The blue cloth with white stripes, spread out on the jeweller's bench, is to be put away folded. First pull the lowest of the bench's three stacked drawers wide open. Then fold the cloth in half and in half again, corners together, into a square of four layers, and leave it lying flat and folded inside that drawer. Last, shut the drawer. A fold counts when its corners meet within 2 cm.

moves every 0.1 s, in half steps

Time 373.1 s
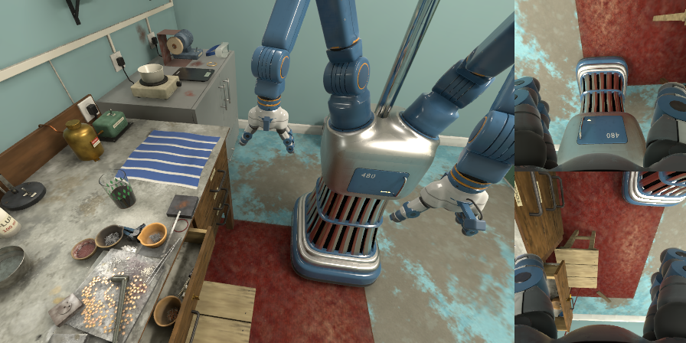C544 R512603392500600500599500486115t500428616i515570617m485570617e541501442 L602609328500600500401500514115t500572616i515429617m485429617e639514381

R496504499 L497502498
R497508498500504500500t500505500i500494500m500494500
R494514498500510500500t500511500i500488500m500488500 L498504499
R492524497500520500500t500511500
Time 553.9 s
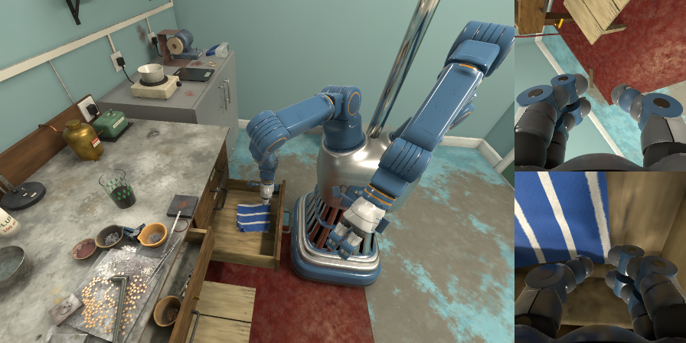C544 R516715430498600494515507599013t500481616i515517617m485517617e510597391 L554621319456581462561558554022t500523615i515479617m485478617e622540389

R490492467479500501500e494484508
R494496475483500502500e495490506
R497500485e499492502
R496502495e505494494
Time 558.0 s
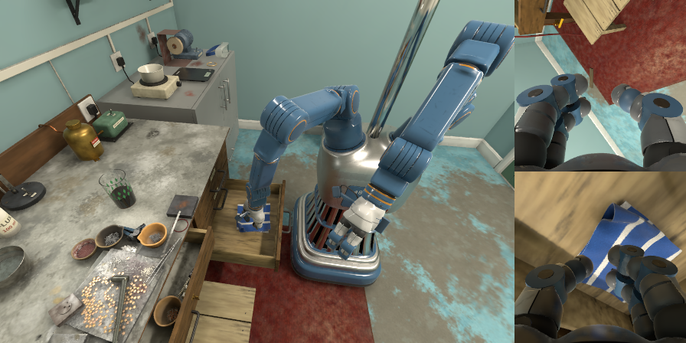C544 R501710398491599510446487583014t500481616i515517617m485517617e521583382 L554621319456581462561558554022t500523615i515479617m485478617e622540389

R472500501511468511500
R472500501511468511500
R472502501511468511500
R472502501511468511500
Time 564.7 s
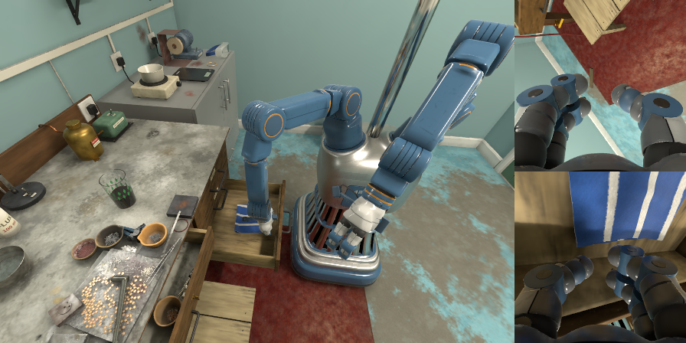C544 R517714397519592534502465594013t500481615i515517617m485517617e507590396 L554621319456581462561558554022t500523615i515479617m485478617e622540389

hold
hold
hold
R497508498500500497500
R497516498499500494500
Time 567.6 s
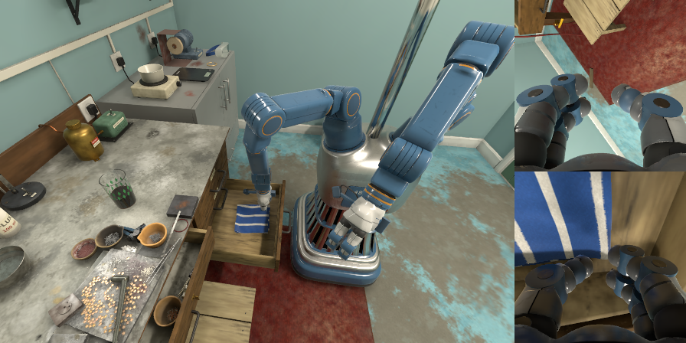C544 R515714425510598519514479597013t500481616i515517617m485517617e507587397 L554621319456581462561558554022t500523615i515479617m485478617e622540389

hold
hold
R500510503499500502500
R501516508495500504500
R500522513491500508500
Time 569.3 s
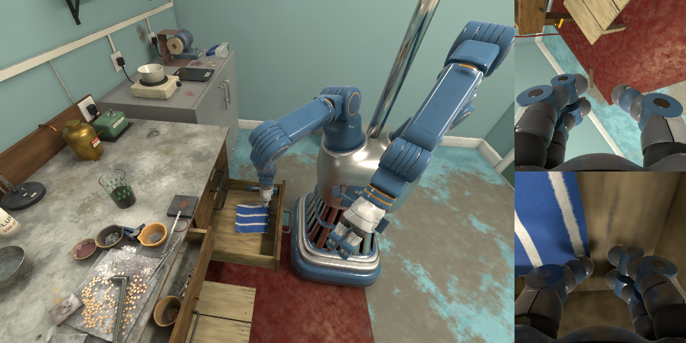C544 R517722435501600509515491598013t500481616i515517617m485517617e512603389 L554621319456581462561558554022t500523615i515479617m485478617e622540389

R499496502
R498490496
R499482489497500500500e505474494
R496478479489500501500e500466500
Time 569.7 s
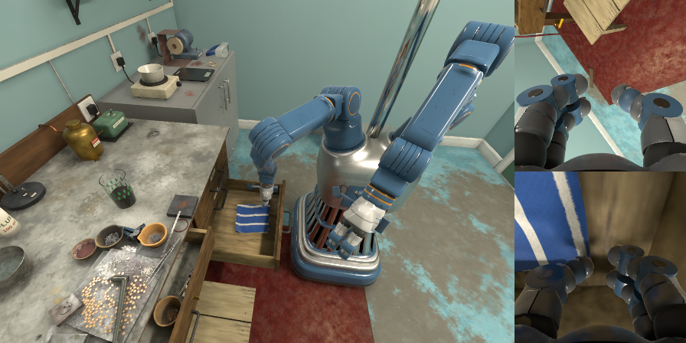C544 R517719434501600508515492599013t500481616i515517617m485517617e512600389 L554621319456581462561558554022t500523615i515479617m485478617e622540389

R494480468480500503500e496468505
R492482458478500503500e498472506
R491484456475500503500
R492490464479500501500
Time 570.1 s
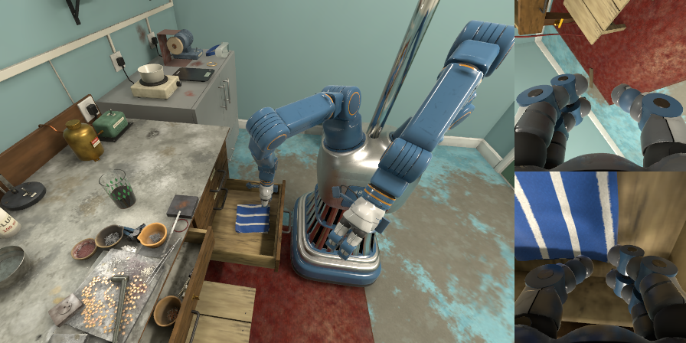C544 R516714427499600494515506599013t500481616i515517617m485517617e510594392 L554621319456582462561558554022t500523615i515479617m485478617e622540389

R494496475486500502500
R497500488
R498502496
hold
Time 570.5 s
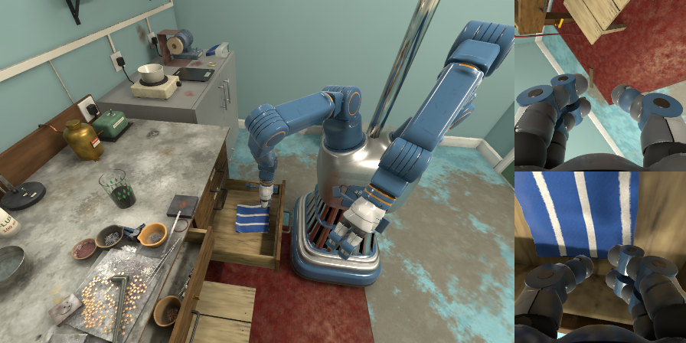C544 R515713423497599485515515598013t500481616i515517617m485517617e509593393 L554621319456581462561558554022t500523615i515479617m485478617e622540389

hold
hold
hold
R500504500
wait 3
R499508504504500498500
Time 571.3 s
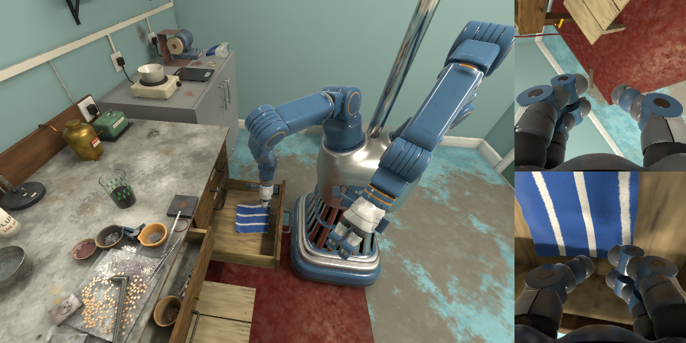C544 R515713423497599486515514598013t500481616i515517617m485517617e509593393 L554621319456581462561558554022t500523615i515479617m485478617e622540389

R500514513510500497500
R501520521520500497500
R501526528525500497500
R502528527525500497500
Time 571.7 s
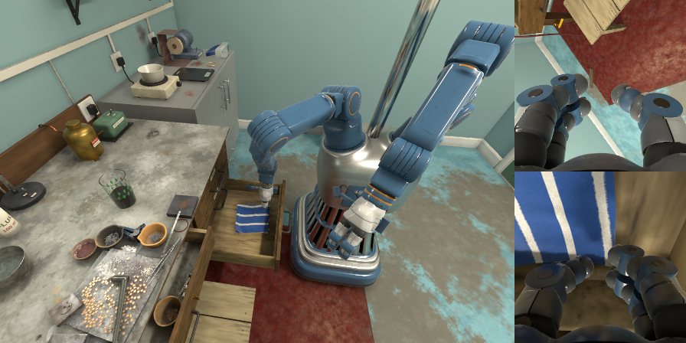C544 R516717429500600501515499599013t500481616i515517617m485517617e511596390 L554621319456581462561558554022t500523615i515479617m485478617e622540389

R502528524521500496500
R501524516512500497500
R501520511506500499500
R500514510
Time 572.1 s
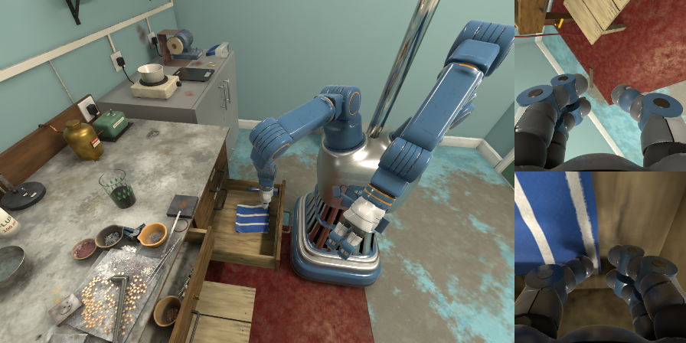C544 R517721432501600509515491599013t500481616i515517617m485517617e512601389 L554621319456581462561558554022t500523615i515479617m485478617e622540389

R498510509
R498506509
R500504510
R501504511
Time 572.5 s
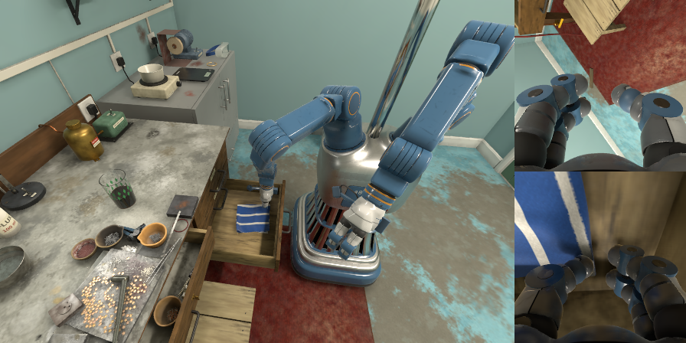C544 R517722434501600509515491599013t500481616i515517617m485517617e512603389 L554621319456581462561558554022t500523615i515479617m485478617e622540389

R501504511
R500504510
R498502506
R499498502
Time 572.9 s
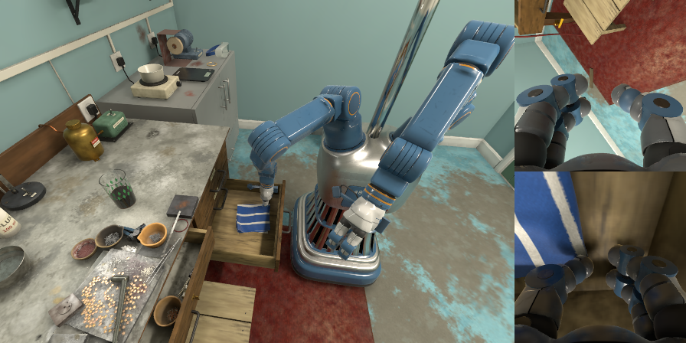C544 R517722437501600509515491598013t500481616i515517617m485517617e512604390 L554621319456581462561558554022t500523615i515479617m485478617e622540389

R498492499
R498484493498500499500
R497480485494500501500
R495480471488500503500
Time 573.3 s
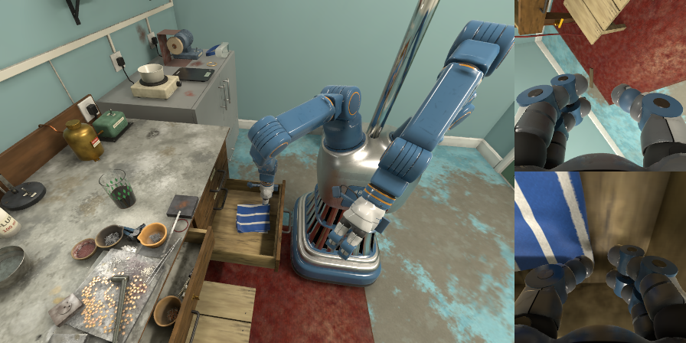C544 R517717434500600506515494599013t500481616i515517617m485517617e512600390 L554621319456581462561558554022t500523615i515479617m485478617e622540389

R492482461480500503500
R491484456478500503500
R491486456478500503500
R494492465482500501500
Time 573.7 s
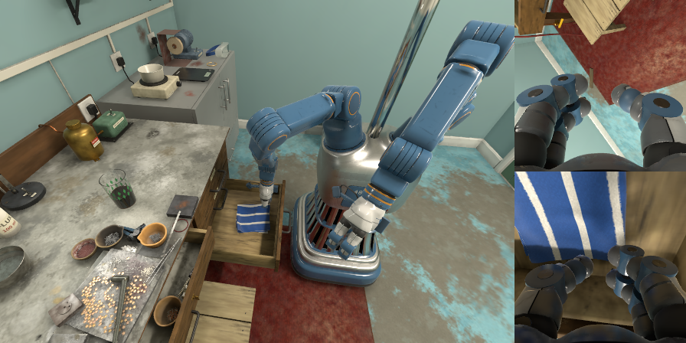C544 R515713425498599489515511598013t500481616i515517617m485517617e511595391 L554621319456581462561558554022t500523615i515479617m485478617e622540389

R496496479487500500500
R496500489
hold
hold
hold
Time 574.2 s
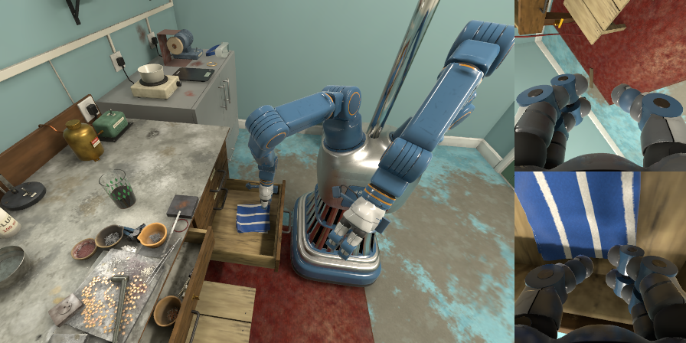C544 R515713423497599485515515598013t500481616i515517617m485517617e510594392 L554621319456581462561558554022t500523615i515479617m485478617e622540389

R499500494503496500500 L508502496501498498500
R499496489507490500500 L522502494501496498500
R499490479512484501500 L541502489500492500500
R499484472516476499500 L557502485500490500500
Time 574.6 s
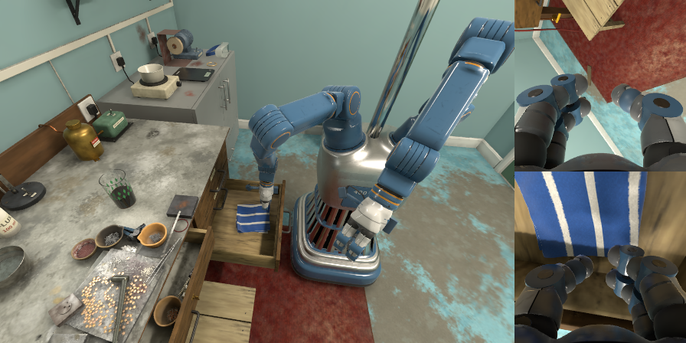C544 R515711421498599490507510599013t500481616i515517617m485517617e513591388 L559621318458582461560558556022t500523615i515479617m485478617e624538389

R500480467518472499500 L565500484500488500500
R501480466520470500500 L571500483500488500500
R501480466519470502500 L572500485500488500500
R502480464519470502500 L573502483501486498500
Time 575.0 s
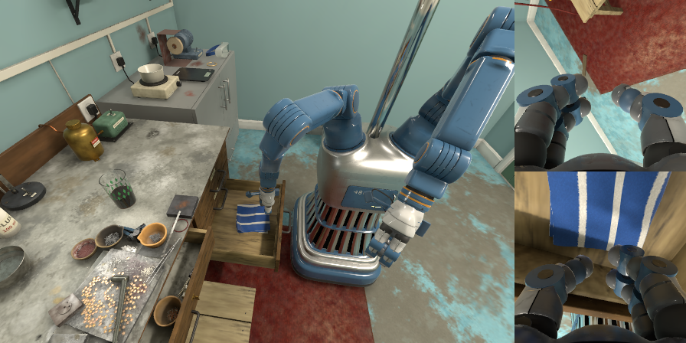C544 R516706413498600504485496599013t500481616i515517617m485517617e523582381 L575620315461581457554558561022t500523615i515479617m485478617e633533390

R505482461519470505500 L571502483501486498500
R507482455518470506500 L571500484501488498500
R508482453518470506500 L573500483500488500500
R510484454518470506500 L572500485500488500500
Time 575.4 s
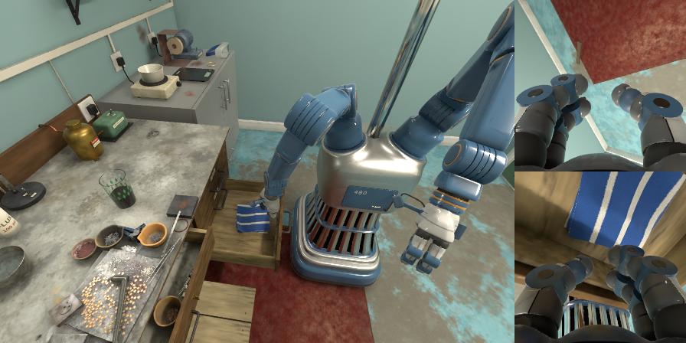C544 R517701406493599515465483592013t500481616i515517617m485517617e536576374 L590619312466582454549558566022t500523615i515479617m485478617e641530390

R510486457516470505500 L569502485501488498500
R510488460514474505500 L562502485501488498500
R507492468511480506500 L544500488500492500500
R503496480508488503500 L528502493500494500500
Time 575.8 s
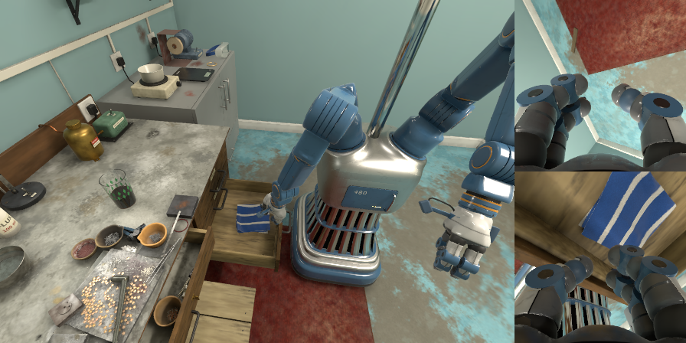C544 R520697396483595524447470579013t500481616i515517617m485517617e545572371 L606619309470582451542558570022t500523615i515479617m485478617e648528391

R500500490504494501500 L512502497
L500502497
hold
hold
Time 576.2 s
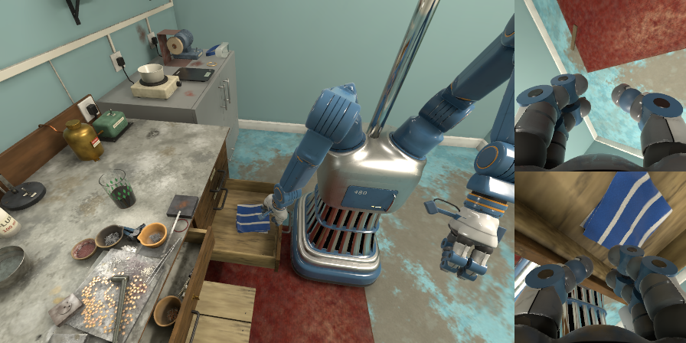C544 R520697395482595526445468577013t500481616i515517617m485517617e545572371 L608619309471582451541558571022t500523615i515479617m485478617e648528391

R510504487502498501500
R524502475505494504500
R543498460511488509500
R556498447514482511500e595496475
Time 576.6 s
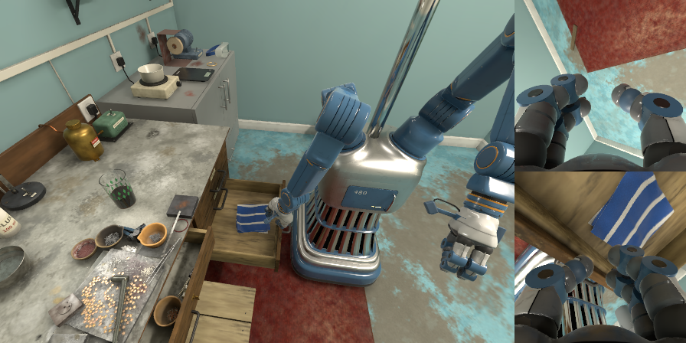C544 R526696390477593529442463573013t500481616i515517617m485517617e552571369 L608619309471582450541558571022t500523615i515479617m485478617e648528391

R563500440515480514500e598502477
R565506441515480514500e586510483
R552526452516480515500
R536550462516482515500
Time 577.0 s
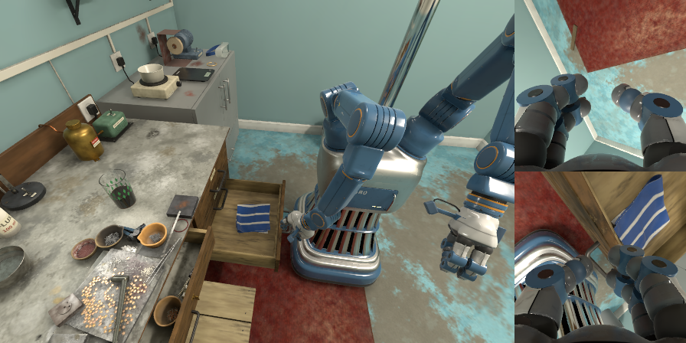C544 R538697379464587534437451561013t500481616i515517617m485517617e570576364 L608619309471582450541558571022t500523615i515479617m485478617e648528391

R522570474513484515500
R512582484513486515500
R502578491512486514500
R492562494509488512500e538576499 Le515500497
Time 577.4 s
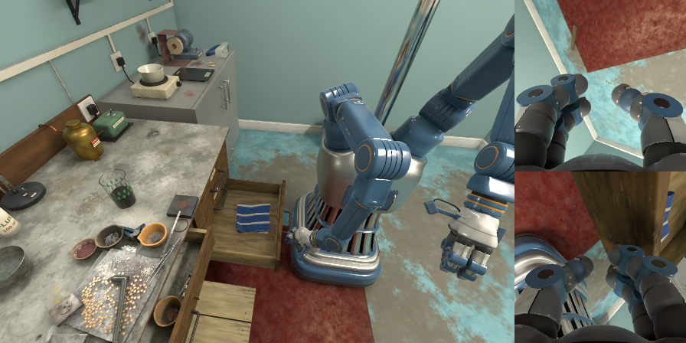C544 R543714374449577538438436545013t500481616i515517617m485517617e579597360 L608619309471582451541558571022t500523615i515479617m485478617e648528391

R482540497504492508500
R472520501502494504500
R464510505502494501500
R455508506502494501500
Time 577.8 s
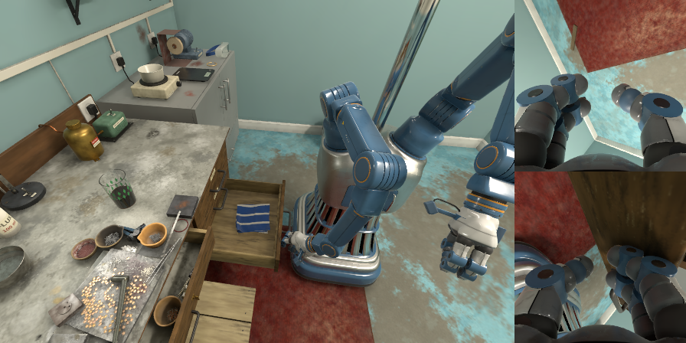C544 R538719374443573538438432540013t500481616i514516617m485517617e580604361 L608619309471582451541558571022t500523615i515479617m485478617e648528391

R438504508500492503500
R426504511502490501500i502502501
R417504512502490501500i503503501e487512500
R413506512500490503500
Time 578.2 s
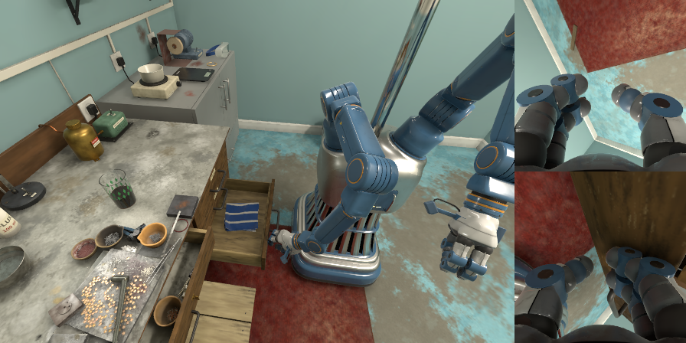C544 R523720376440572534437430535012t500481616i513515616m485517617e576607361 L608619309471582451541558571022t500523615i515479617m485478617e648528391

R413504512500490503500i503504502
R415504513502488501500i504504502
R415504513502488501500
R414504510500488503500i504505502
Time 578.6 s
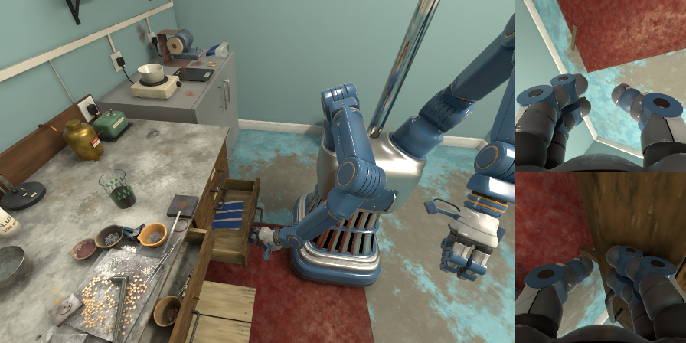C544 R504720379436570530436429529013t500481616i515516617m485517617e570612361 L608619309471582450541558571022t500523615i515479617m485478617e648528391

R414504510500488503500e495532506
R416506511502488501500e497534508
R416506511502488501500
R419504511500490503500i502505502
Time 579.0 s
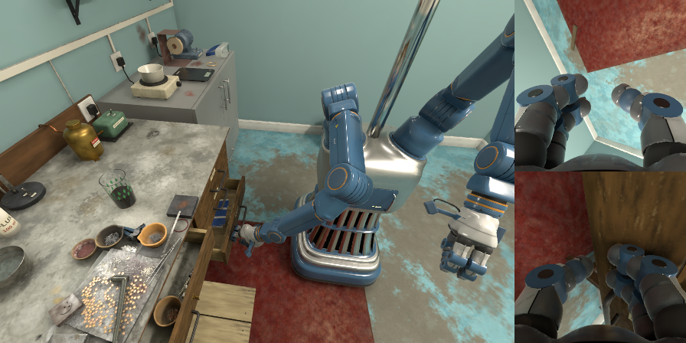C544 R488720382432569525435428523013t500481616i516517617m485517617e565621364 L608619309471582451541558571022t500523615i515479617m485478617e648528391

R427504510500492503500
R438504508502494501500
R452504504500496500500
R462504504i501504501
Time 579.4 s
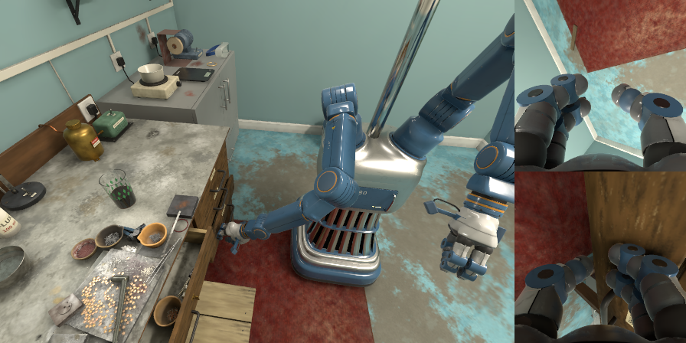C544 R473720384430568522435427519014t500481616i516517618m485517617e559626366 L608619309471582451541558571022t500523615i515479617m485478617e648528391

R468506503i500504501
R470504503
R479504501
R483506502
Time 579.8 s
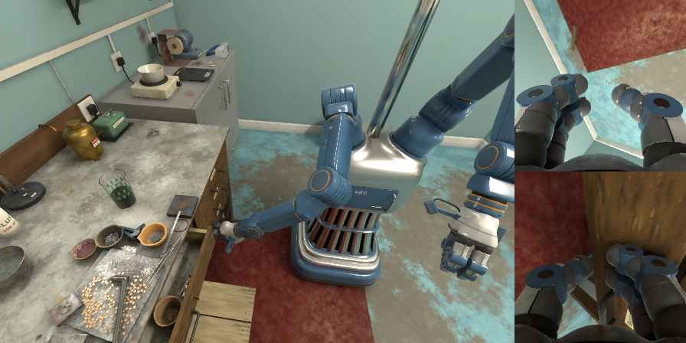C544 R467720385430568521435427519012t500481616i515515616m485517617e555627367 L608619309470582450541558571022t500523615i515479617m485478617e648528391

R486508502
R488508503
Ri502510505
Ri502511505
R493508502t500497500i503515505m501503501
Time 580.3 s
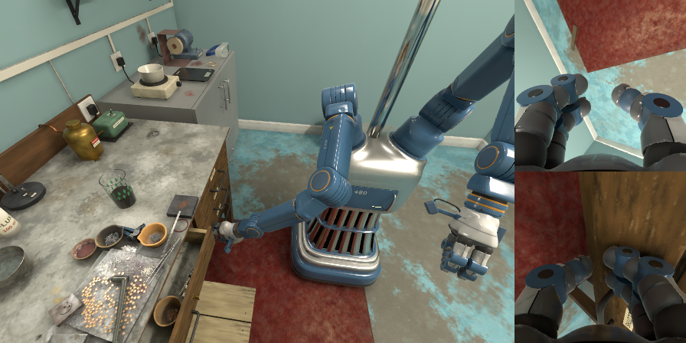C544 R467720385429567521435426519011t500481616i514512615m484517617e555627368 L608619309470582451541558571022t500523615i515479617m485478617e648528391

R506504502t500492500i503523504m501510501
R524498498501504496500t500487500i503531503m500514501
R549484492499504494500i502530501m500512500
R570474488498506493500i501523499
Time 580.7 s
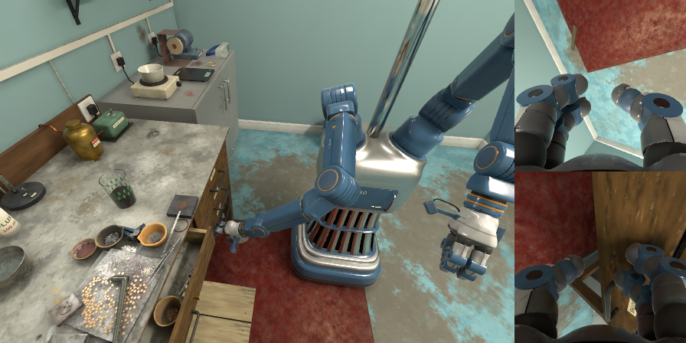C544 R475717384431569522434428520040t500471616i517538619m485528618e560624365 L608619309471582450541558571022t500523615i515479617m485478617e648528391

R577462488498508493500i499501499
R577452488498508493500i498491499m500502500
R577448488499508492500i498488500e541400483
R574448489499508492500e524392488
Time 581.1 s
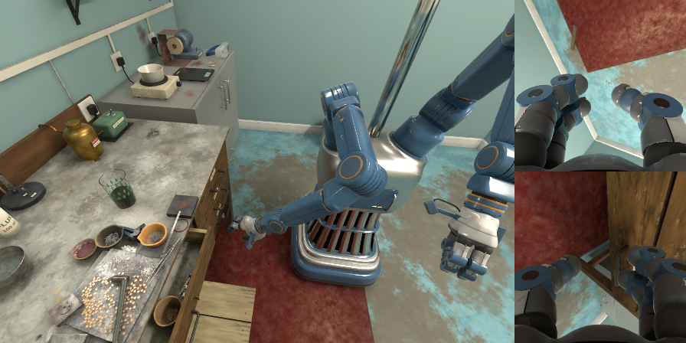C544 R490707381435573524432431525042t500468616i516536618m485530617e570608361 L608619309471582451541558571022t500523615i515479617m485478617e648528391

R560458491499508492500i500495500e512404497
R543472493499506494500e507428500
R524486495
hold
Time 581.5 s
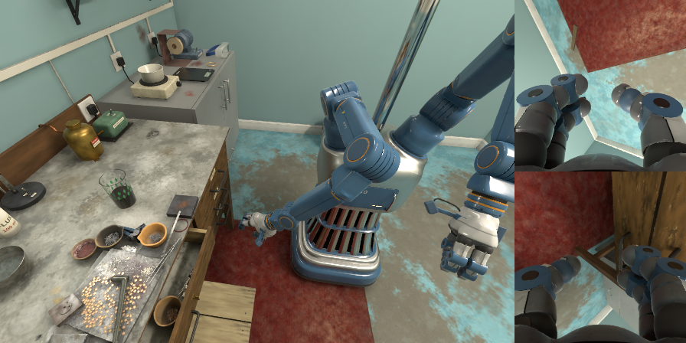C544 R500699380439575525431434529040t500468616i515531618m485531618e571594361 L608619309471582450541558571022t500523615i515479617m485478617e648527390

hold
hold
hold
hold
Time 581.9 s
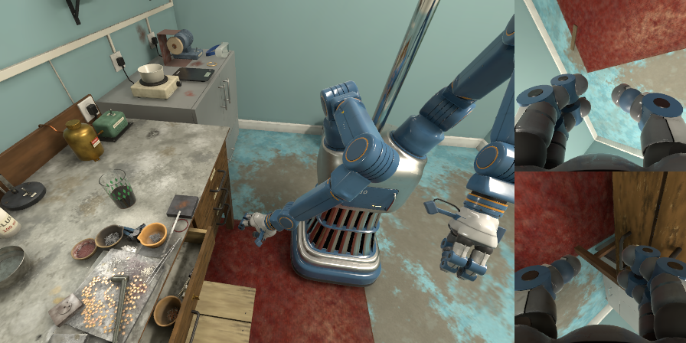C544 R500699380439575526431434529040t500468616i515531618m485531618e571594361 L608619309471582450541558571022t500523615i515479617m485478617e648527390

hold
hold
hold
hold
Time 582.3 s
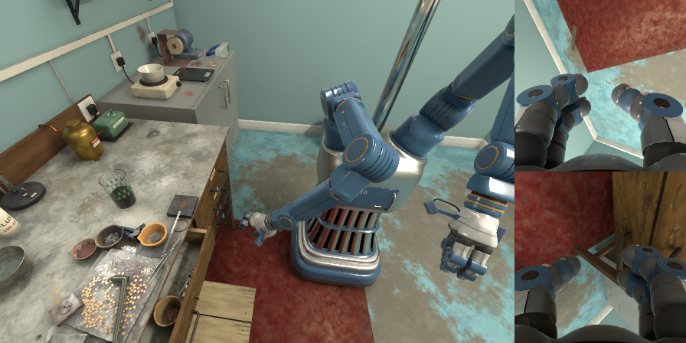C544 R500699380439575526431434529040t500468616i515531618m485531618e571593361 L608619309471582450541558571022t500523615i515479617m485478617e648527390

done
